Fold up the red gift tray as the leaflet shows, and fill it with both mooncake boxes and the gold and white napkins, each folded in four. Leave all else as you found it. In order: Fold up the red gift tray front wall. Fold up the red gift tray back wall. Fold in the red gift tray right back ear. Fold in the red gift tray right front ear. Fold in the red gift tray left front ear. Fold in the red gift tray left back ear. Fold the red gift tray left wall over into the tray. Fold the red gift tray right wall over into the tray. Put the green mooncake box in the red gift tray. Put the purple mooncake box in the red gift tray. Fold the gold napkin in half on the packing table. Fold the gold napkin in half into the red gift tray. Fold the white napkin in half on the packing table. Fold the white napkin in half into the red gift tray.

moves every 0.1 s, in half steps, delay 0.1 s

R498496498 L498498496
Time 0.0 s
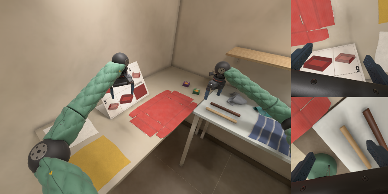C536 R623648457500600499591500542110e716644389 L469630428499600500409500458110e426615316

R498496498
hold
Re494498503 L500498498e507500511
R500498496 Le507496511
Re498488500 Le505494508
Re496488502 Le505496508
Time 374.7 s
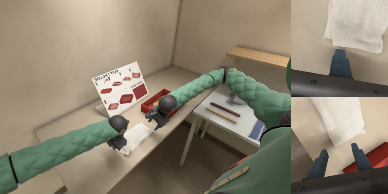C536 R516663400475594525441465573051e634602456 L464674368482597516573524436000e395593265

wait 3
L502496500
hold
hold
L502498500
hold
L502500500
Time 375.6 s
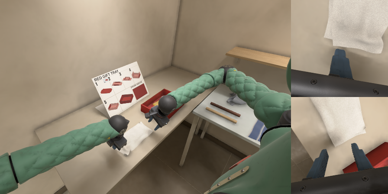C536 R516663400475594525441465573051e634602456 L464674368482597516573524436000e395593265

L495510508
L489522517
L487526517
L491520513
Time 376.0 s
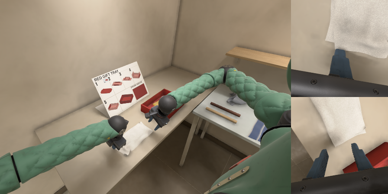C536 R516663400475594525441465573051e634602456 L462678370482597516573524436000e396594266

L496512506
L498504502
L500500502
L500500504
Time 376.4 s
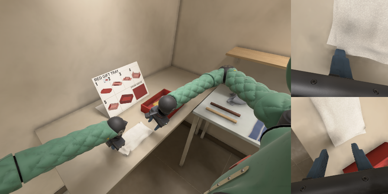C536 R516663400475594525441465573051e634602456 L461680371482597516573524436000e396596267

L498500506
L493500507
L493500509
L493500509e501498512
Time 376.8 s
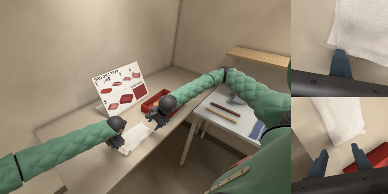C536 R516663400475594525441465573051e634602456 L460680373482597516573524436000e396596267

L493500509
L491500509
L493498507
L496498506
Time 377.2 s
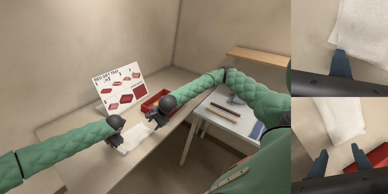C536 R516663400475594525441465573051e634602456 L459680375482597516573524436000e396595268

hold
hold
hold
L502490498498502500500
L502482498496504498520
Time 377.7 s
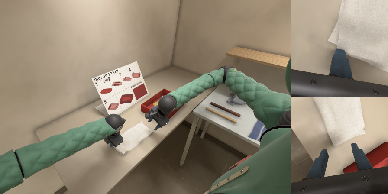C536 R516663400475594525441465573051e634602456 L458680376482597516573524436000e396595269

L502476502492514495500
L502476504489524493536
L505482508485530493500
L507490509483532491517
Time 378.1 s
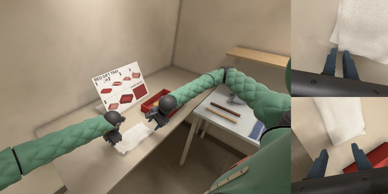C536 R516663400475594525441465573051e634602456 L458676376487598512567518428026e396592269

L507498511485534489500
L503502510487532489500e504496524
L503508506489530491500
L502512504491526491500
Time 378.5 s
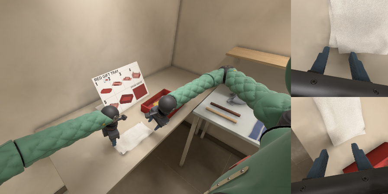C536 R516663400475594525441465573051e634602456 L459676379496600503549505413043e397591273

L502516502
L500514500498506498500
L502512498
L502508498
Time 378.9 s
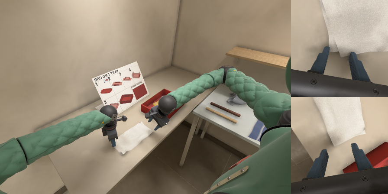C536 R516663400475594525441465573051e634602456 L459679379500600499539499408043e397592275

hold
hold
L502498500500498500494
hold
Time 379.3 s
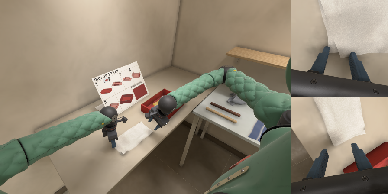C536 R516663400475594525441465573051e634602456 L459681379500600499538499408043e397593275

hold
hold
L500498498500500500496
hold
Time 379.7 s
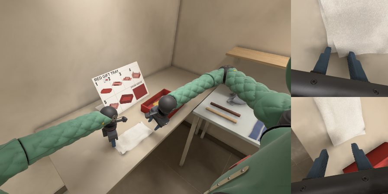C536 R516663400475594525441465573051e634602456 L459681380500600499539499408037e397593275

hold
hold
L502498498500500502495
hold
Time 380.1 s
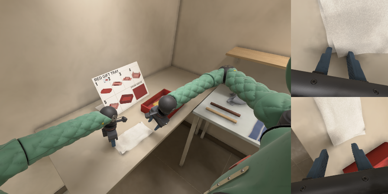C536 R516663400475594525441465573051e634602456 L459681379500600499539499408028e397593275

hold
hold
L502498498502500500497
hold
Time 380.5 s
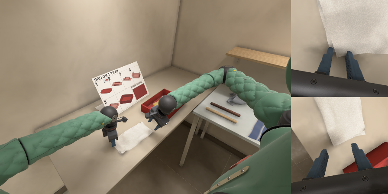C536 R516663400475594525441465573051e634602456 L459680379499600499539499408025e397592275

hold
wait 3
L498498496
L495498492
L493498487
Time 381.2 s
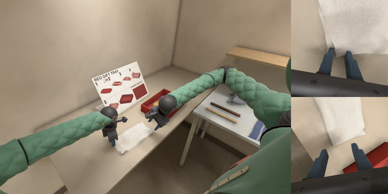C536 R516663400475594525441465573051e634602456 L459680379499600500539500408025e397593275

L493498487
hold
hold
hold
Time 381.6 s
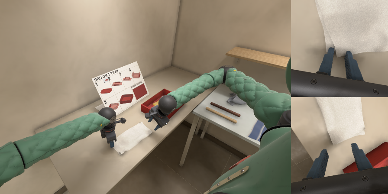C536 R516663400475594525441465573051e634602456 L457680377499600500539500408025e397593272

L500494498
L500490498
L500478498500494500500
R502496498500502502500 L502470500500484500505
R502496496498510504500 L500468504498474500500
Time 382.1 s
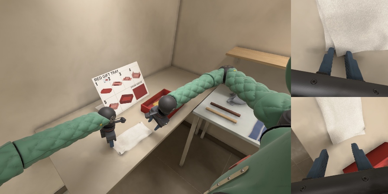C536 R516663400475594525441465573051e634602456 L457679377499600500540500408025e396592272

R503498492495520508500 L497474508498466500500e501492512
R501500490493526509500 L497476512498462500500e503494516
R501500490493526509500 L499478512500462500500e503494516
R499498490493526509500 L503478512500462500500e504494520
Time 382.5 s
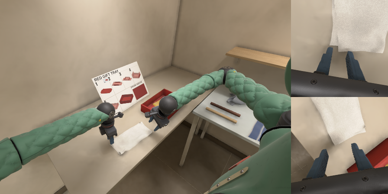C536 R516663399473593525452465580051e634604455 L456674379500600498559499420030e396590272

R499502488493526509505 L503482512498462502505e504500522
R495498488493526509500 L505480514498462502500
R495502488491526509500 L505484514498462500507
R493502487491526509500 L507488515500462500500
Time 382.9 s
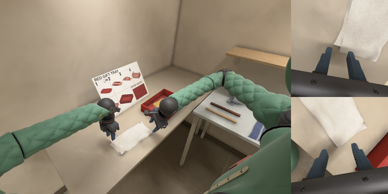C536 R516663397472593525470466589051e633608455 L457670382500600497579499439035e397588275

R491498487493526509500 L509490515500460500500
R491500487493526509500 L511494515500462500500
R491502487493524509500 L511494513498464500500
R493500491496514506500 L507496509498478500500
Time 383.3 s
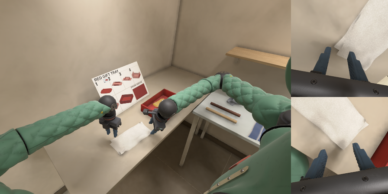C536 R514664394471592526490470595056e631613454 L458668385501600497593498463037e398589278

R498498496500506502503 L506496502500490500505
hold
R502498498500500500500
R500498498500500500495 L500498498500502502497
